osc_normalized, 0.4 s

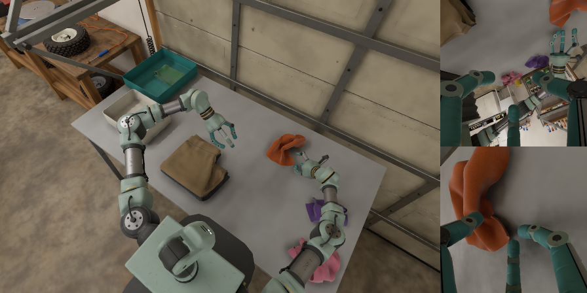R 755 -83 851, 43 56 -71, -43 -56 -71, 41, tips 0 -54 147, 13 7 146, -13 7 147. L 533 208 1061, 1 -71 -71, 100 1 0, 59, tips 0 38 147, 32 -18 147, -33 -19 147. Base. Camera 3 -133 1959, 45 33 -83, 59 -81 0

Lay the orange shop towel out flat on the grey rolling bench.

[0.012, 0.022, -0.045, 0.000, 0.000, 0.000, 0.43, 0.000, 0.000, 0.000, 0.000, 0.000, 0.000, 0.000, 0.000, 0.000, 0.000, 0.000, 0.000, 0.000, 0.000, 0.000, 0.17, 0.000, 0.000, 0.000, 0.000, 0.000, 0.000, 0.000, 0.000, 0.000, 0.000, 0.000, 0.000]
